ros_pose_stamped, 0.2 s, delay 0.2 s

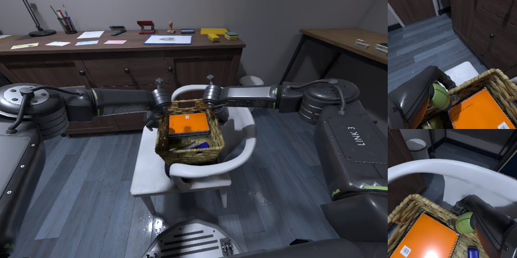R 612 -180 601, 41 29 -86, 9 -96 -28, 7, tips 15 40 124, 20 62 125, 4 61 125, -13 59 121, -28 58 109. L 624 83 596, 39 -31 -87, -17 -95 27, 7, tips 16 -29 123, 21 -51 125, 5 -51 125, -13 -49 122, -28 -88 110. Base. Head -8 46. Camera 104 -12 1062, 69 -10 -72, -14 -99 0
right_pose: {position: {x: 0.6123, y: -0.1799, z: 0.6007}, orientation: {x: -0.965, y: -0.015, z: -0.217, w: 0.148}}
right_gripper: {position: 0.0068}
right_thumb: {thumb_x: 0.0146, thumb_y: 0.0401, thumb_z: 0.1241}
right_index: {index_x: 0.0199, index_y: 0.0623, index_z: 0.1251}
right_middle: {middle_x: 0.0037, middle_y: 0.0615, middle_z: 0.1248}
right_ring: {ring_x: -0.0130, ring_y: 0.0592, ring_z: 0.1210}
right_little: {little_x: -0.0278, little_y: 0.0583, little_z: 0.1088}
left_pose: {position: {x: 0.6242, y: 0.0833, z: 0.5957}, orientation: {x: 0.965, y: -0.054, z: 0.208, w: 0.151}}
left_gripper: {position: 0.0066}
left_thumb: {thumb_x: 0.0159, thumb_y: -0.0293, thumb_z: 0.1234}
left_index: {index_x: 0.0205, index_y: -0.0513, index_z: 0.1254}
left_middle: {middle_x: 0.0049, middle_y: -0.0507, middle_z: 0.1250}
left_ring: {ring_x: -0.0128, ring_y: -0.0495, ring_z: 0.1224}
left_little: {little_x: -0.0281, little_y: -0.0882, little_z: 0.1096}
base: {forward: 0.0000, left: 0.0000, turn_left: 0.000}
head: {pan: -0.139, tilt: 0.801}

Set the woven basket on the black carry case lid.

right_pose: {position: {x: 0.6118, y: -0.1796, z: 0.5985}, orientation: {x: -0.964, y: -0.015, z: -0.218, w: 0.150}}
right_gripper: {position: 0.0000}
right_thumb: {thumb_x: 0.0170, thumb_y: 0.0666, thumb_z: 0.1118}
right_index: {index_x: 0.0199, index_y: 0.0449, index_z: 0.1184}
right_middle: {middle_x: 0.0047, middle_y: 0.0540, middle_z: 0.1212}
right_ring: {ring_x: -0.0123, ring_y: 0.0542, ring_z: 0.1191}
right_little: {little_x: -0.0278, little_y: 0.0582, little_z: 0.1088}
left_pose: {position: {x: 0.6233, y: 0.0835, z: 0.5927}, orientation: {x: 0.964, y: -0.054, z: 0.209, w: 0.153}}
left_gripper: {position: 0.0000}
left_thumb: {thumb_x: 0.0192, thumb_y: -0.0555, thumb_z: 0.1133}
left_index: {index_x: 0.0195, index_y: -0.0306, index_z: 0.1146}
left_middle: {middle_x: 0.0045, middle_y: -0.0426, middle_z: 0.1205}
left_ring: {ring_x: -0.0123, ring_y: -0.0467, ring_z: 0.1211}
left_little: {little_x: -0.0279, little_y: -0.0892, little_z: 0.1095}
base: {forward: 0.0002, left: 0.0000, turn_left: 0.000}
head: {pan: -0.137, tilt: 0.801}
